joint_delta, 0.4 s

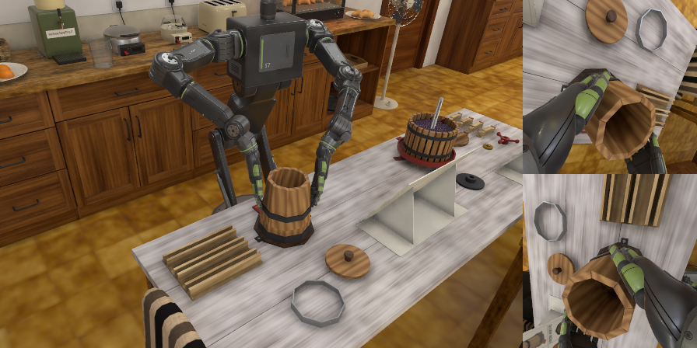R joints 95 62 -122 99 -98 29 -27, 550 -269 930, 54 75 -39, 8 -51 -86, 29, tips 56 104 74, 27 143 96, 3 151 105, -17 142 100, -40 123 85. L joints 73 -6 -88 42 103 -46 98, 568 -207 934, -20 -94 -29, -48 -16 86, 29, tips 55 -104 74, 27 -144 97, 4 -152 104, -18 -143 99, -40 -123 85. Torso joints 467. Base. Camera 1431 -909 1679, -70 45 -55, 52 85 4

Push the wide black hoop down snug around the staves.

R480550513502575460390497t500500500i500500501m495495504r505489509l500500500 L478532542512531485441495i500501501m499509509r500510509l500500500 B500500500
